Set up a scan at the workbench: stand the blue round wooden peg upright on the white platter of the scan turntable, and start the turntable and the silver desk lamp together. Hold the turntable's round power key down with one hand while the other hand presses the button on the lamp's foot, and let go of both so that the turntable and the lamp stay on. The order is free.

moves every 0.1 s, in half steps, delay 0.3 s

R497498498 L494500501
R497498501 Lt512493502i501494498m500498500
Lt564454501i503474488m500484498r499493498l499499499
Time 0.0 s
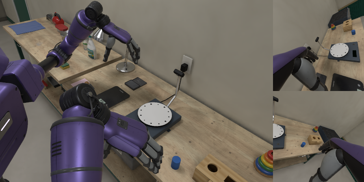C538 R496682373500600500600500495168t526482716i537682718m507683719r478684713l451681680e458657265 L477676551500600500400500505168t526519716i537318718m507317719r478316713l451319680e364688587

Lt599402476i506449470m500460492r498479493l495492495
Lt581362440i508444459m500441479r494449475l489482487
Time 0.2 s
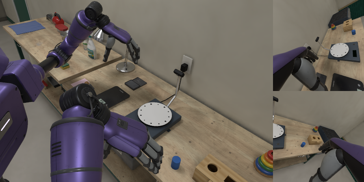C538 R496682373500600500600500495168t526482716i537682718m507683719r478684713l451681680e458657265 L477676552500600500400500505168t527518716i537317718m507317719r478316713l451319680e365689586

Lt510358420i506463469m501440465r493451471l483468474
Lt465403441m501470478r494463471l485473474
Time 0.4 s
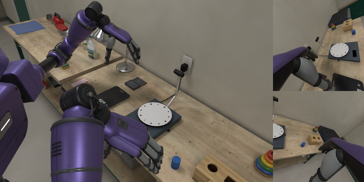C538 R496682373500600500600500495168t526482716i537682718m507683719r478684713l451681680e458657265 L477676552500600500400500505160t576489719i539301711m507304718r478311711l451321681e365689586

Lt466458476i502492491m501484484r497484485l491486485
Lt485491496i499497497m500496497r499494494l496495494
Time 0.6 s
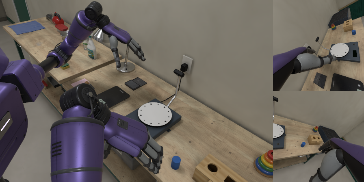C538 R496682373500600500600500495168t526482716i537682718m507683719r478684713l451681680e458657265 L477676552500600500400500504102t639389673i544262685m507260703r473274695l443309674e365689586

Lt498514511i488537528m498542528r501519516l499501500
Lt490538521i483598548m498627533r505593538l503540522
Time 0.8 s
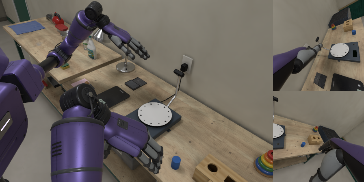C538 R496682373500600500600500495168t526482716i537682718m507683719r478684713l451681680e458657265 L477676552500600500400500504050t608325634i546257679m508240686r470252677l433291657e365689586

Lt473561518i488639534m502670469r510659496l519612515
Lt451573500i498611507m505622417r511642424l527629460
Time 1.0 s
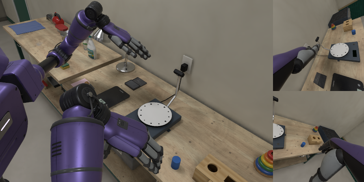C538 R496682373500600500600500495168t526482716i537682718m507683719r478684713l451681680e458657265 L477676552500600500400500505049t601322633i544257679m508237685r469251675l432290656e365688586

Lt455559488m504547430r508569414l519582425
Lt471534491i501515496m501507474l513522443
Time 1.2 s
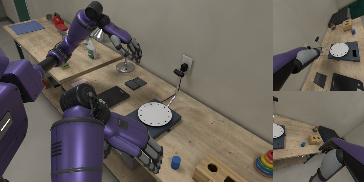C538 R496682373500600500600500495168t526482716i537682718m507683719r478684713l451681680e458657265 L477676552499600500400499505000t592350652i530330721m506340719r473322710l435322676e364688587

Lt487510493i500504499m500501490r501502488
Rt500501500i500499500m500499500r500499500 Lt496502497i500503499m500500493r500499493l501499494
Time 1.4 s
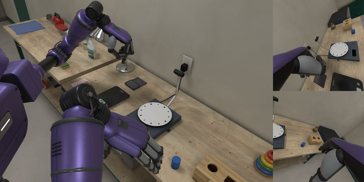C538 R496682373500600500600500495168t526482716i537682718m507683719r478684713l451681680e458657265 L476676552499600501400499505000t559399651i530407721m510421647r482428644l453427643e364687587

R504502505501502498500t500509501i500491501m500491500r500491500l500494504e499500494 Lt497502498i499500500m500501496l501499498
R516510513505506496500t500512501i500485501m500488500r500488500l500491505e497488491 Lt497503498i500503499m500500499
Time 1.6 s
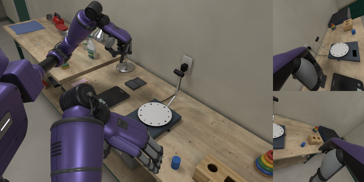C538 R496682373500600500600500495168t526482716i537682718m507683719r478684713l451681680e458657265 L477676552500600500400500505000t542420645i530413719m510424636r483430622l461433608e364688587

R532518521509512494500t500515501i500487500m500488500r500488500l500494503e495476485 Lt497502497r500500499e494472506
R546526525511516490500t500513500i500489500m500488500r500488500l501496502e493466486 Li500502500
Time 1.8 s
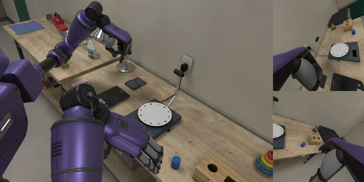C538 R497682373500600500600500495168t526483716i537680719m507682719r478683713l451680680e458657265 L477676552500600500400500505000t540421643i530414718m510424630r483430617l461432605e365688586

R557534530515522488500t500512500i500488500m500488500r500488500l501494503e492460490
R566536538519524486500t500512500i500488500m500488500r500488500e493458500
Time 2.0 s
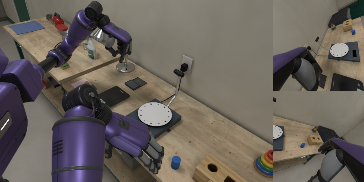C538 R499683375501600502600499492151t526493717i537668720m507672719r478673713l451673684e458655265 L477676552500600500400500505000t538422642i530416718m510424630r483429616l461432605e365688586

R571540541521526483500t500513500i500489500m500488500r500488500l500492504e495464511
R575544542522528481500t500511500i500488500m500488500r500488500l500489504e504498524
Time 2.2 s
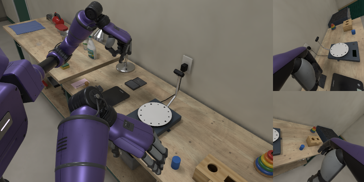C538 R503686377503600504599497487139t526500718i537664719m507667719r478667713l451672685e457650264 L477676552500600500400500505000t537423640i530417718m510424630r483430616l461432605e365689586

R574548543522528481500t500510500i500488500m500488500r500488500e513534539
R573550545522528481500t500510500i500488500m500488500r500488500l500489502
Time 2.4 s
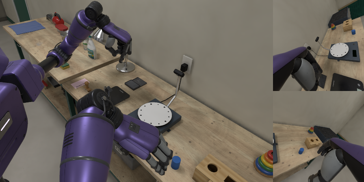C538 R513691382509599510597494475119t526510718i537653719m507656719r478657713l452666688e456644265 L477676552500600500400500505000t537423640i530416718m510424630r483430616l461432605e365688586

R572548544520530480500t500509500i500488500m500488500r500488500l500487500
R570548543520530480500t500509500i500489500m500488500r500488500l500489500
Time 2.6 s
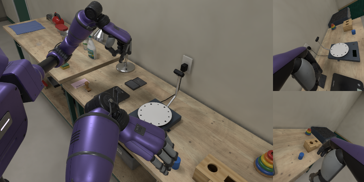C538 R522696387516598515593491465103t526517718i537645719m507648719r478648713l452658690e456641268 L477676552500600500400500505000t537423640i530416718m510424630r483430616l461432605e365688586

R567548543520528480500t500509500i500495500m500495500r500495500l500490500e511562560
R562546540519526479500t500508500i500497500m500495500r500495500l500489500e508556565
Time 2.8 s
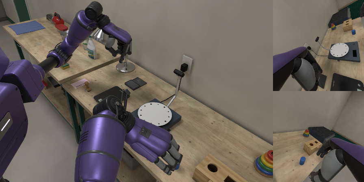C538 R531702392522595520588489454088t526524718i537637720m507640719r478640713l452650692e458645273 L477676552500600500400500505000t537423640i530416718m510424630r483430616l461432605e365689586

R553540536516524482500t500500499i500497500m500498500e505552555
R544532531515520484500t500506499i500493499m500495499
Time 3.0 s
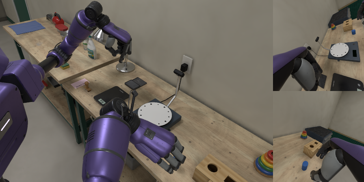C538 R537705396528593523584488447078t526528718i537631720m507634719r478634713l452644691e459651280 L477676552500600500400500505000t537423640i530416718m510424630r483430616l461432605e365688586

R532528523511516486500t500501500i500499500m500499500
R527516517508512488500t500508500i500498500m500498500
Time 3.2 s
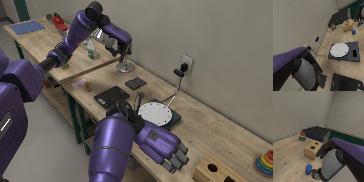C538 R546711401537589526576487436069t526534718i537629720m507630719r478631713l452635691e460655287 L477676552500600500400500505000t537423640i530416718m510424630r483430616l461432605e365689586

R512508510505506492500t500499501i500504501m500500501
R502502504503502495500i500503500
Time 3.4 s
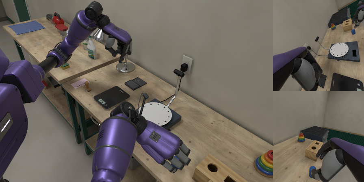C538 R551715405542587527571487430064t526536717i537624719m507628719r478629713l452633691e460659292 L477676552500600500400500505000t537423640i530416718m510424630r483430616l461432605e365688587

hold
hold
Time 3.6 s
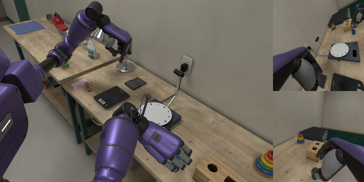C538 R554716406545585527568487427061t527539717i537625719m507628719r478629713l452633691e460662296 L477676552500600500400500505000t537423640i530416718m510424630r483430616l461432605e365688587

hold
hold
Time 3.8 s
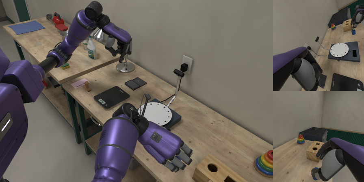C538 R554717407547584528567487427065t526537718i537627720m507628720r478629713l452633691e460663297 L477676552500600500400500505000t537423640i530416718m510424630r483430616l461432605e365688587

R496498500
R496496500
hold
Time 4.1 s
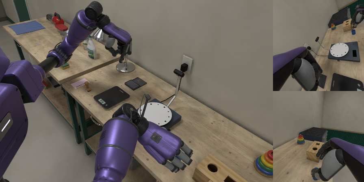C538 R554717406547584528567486427066t526536718i537628719m507628720r478629713l452633691e460663296 L477676552500600500400500505000t537423640i530416718m510424630r483430616l461432605e365688587

R496496500
hold
hold
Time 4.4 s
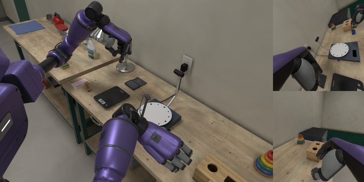C538 R554717406547584528567486427066t526536718i537628719m507628720r478629713l452633691e460663296 L477676552500600500400500505000t537423640i530416718m510424630r483430616l461432605e365688587

R497514501t500505500i500495500m500495500r500495500l500495500
R497532501e500526504
R497550501t500502500i501500500m500499500l500496500e500534504
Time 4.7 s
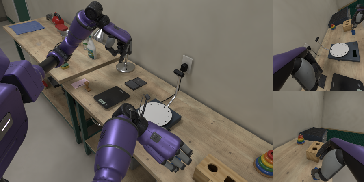C538 R554716406547584528567487427066t526536718i537628719m507628720r478629713l452633691e460663296 L477676552500600500400500505000t537423640i530416718m510424630r483430616l461432605e365688587

R499554502t500505499i500499500m500498499e499540509
R497556501t500501500m500499500e500544512
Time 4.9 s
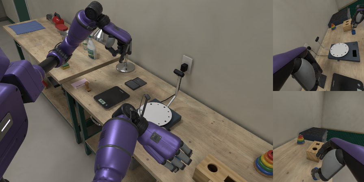C538 R554717406547584528567487427063t526537718i537627719m507627720r478628713l452631691e460663296 L477676552500600500400500505000t537423640i530416718m510424630r483430616l461432605e365688587

R497548501m500499500e499538509
R496542500e499534509
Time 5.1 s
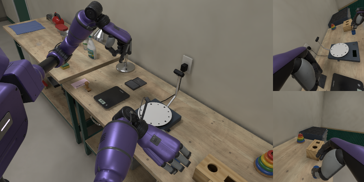C538 R554722407547584528567487427058t527540718i537624719m507624720r478625713l452628691e460665296 L477676552500600500400500505000t537423640i530416718m510424630r483430616l461432605e365689586

R496532500t500504500i500496500m500495500r500496500l500496500
R497522501t500512500i500488500m500488500r500488500l500488500
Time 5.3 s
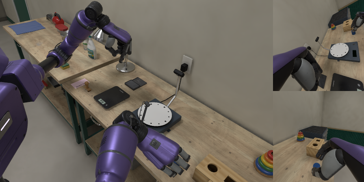C538 R554729407547584528567486427054t527543717i537624719m507623719r478624713l452628691e460669297 L477676552500600500400500505000t537423640i530416718m510424630r483430616l461432605e365689586

R497516501t500512500i500488500m500487500r500488500l500488500
R497510501t500511500i500489500m500494500r500489500l500489500
